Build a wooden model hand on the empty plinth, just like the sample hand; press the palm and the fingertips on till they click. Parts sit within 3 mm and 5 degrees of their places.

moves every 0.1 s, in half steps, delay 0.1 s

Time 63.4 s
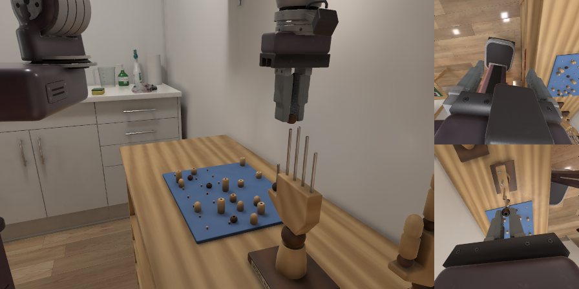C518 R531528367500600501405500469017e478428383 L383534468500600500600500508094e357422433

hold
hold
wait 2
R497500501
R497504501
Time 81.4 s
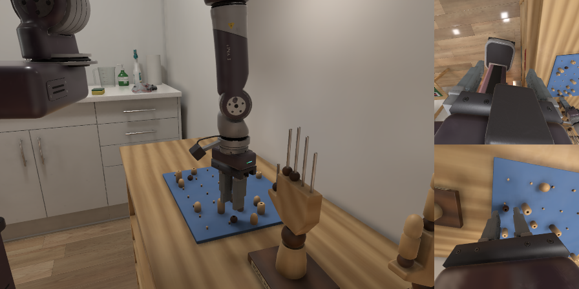C518 R510585399500600500435500576031e494460399 L383534468500600500600500508094e357422432

hold
R499510497
R499522497
R499532497
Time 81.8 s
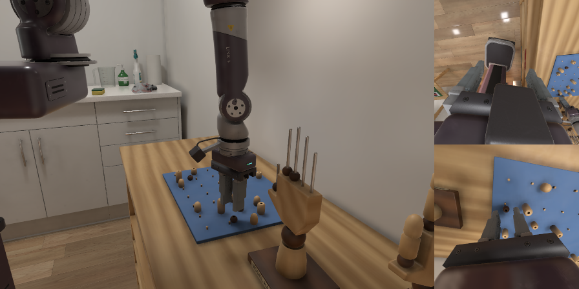C518 R510587399500600500435500576031e495461399 L383534468500600500600500508094e357422433

R500538496
R499536497
R498526499
R498512499
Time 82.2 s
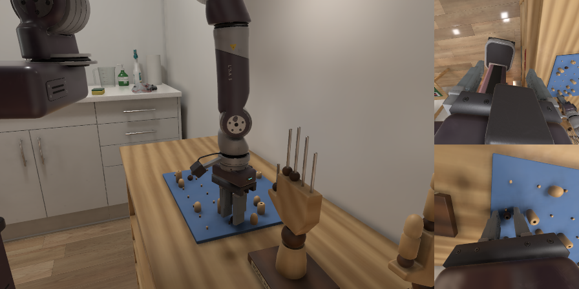C518 R510595398500600500435500576031e496469398 L383534468500600500600500508094e357422432

hold
hold
R499496502500500500470
hold
R498498499
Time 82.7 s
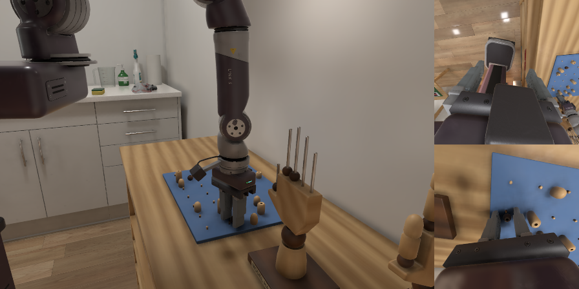C518 R510596398500600500435500576026e497470398 L383534468500600500600500508094e357422432

hold
hold
hold
R500478500
R500456500500498500500
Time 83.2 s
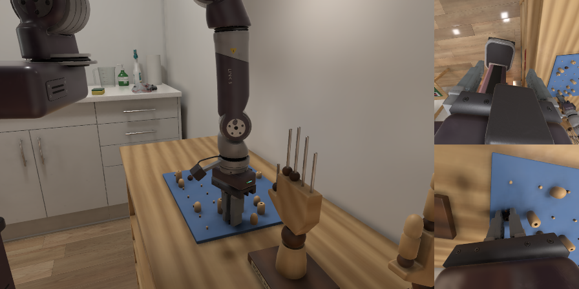C518 R510596398500600500435500576017e497470398 L383534468500600500600500508094e357422433

R498432499500488500500
R500412496500478500500
R502404489502472501500
R504402486501466503500
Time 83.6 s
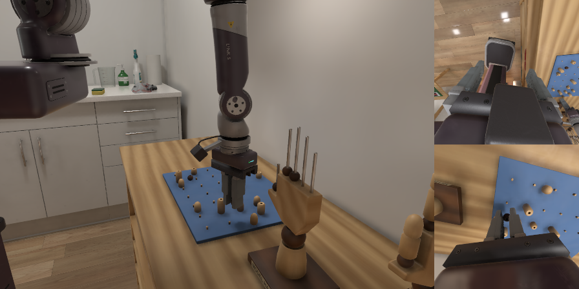C518 R511582398501600500429501570017e494457398 L383534468500600500600500508094e357422433

R508404482501462503500
R512404477500462500500
R512406472500464500500
R515406467499464502500
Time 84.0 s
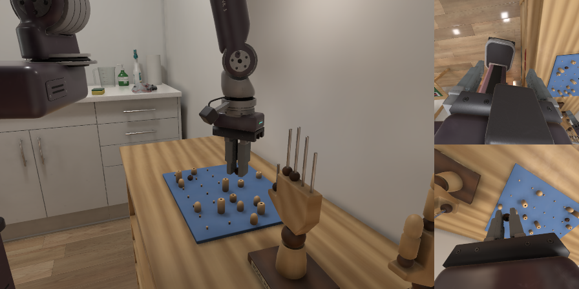C518 R512561394501600500413501549017e486439395 L383534468500600500600500508094e357422433

R518410462501462503500
R522414455501462503500
R527418451500464500500
R531422444500464500500
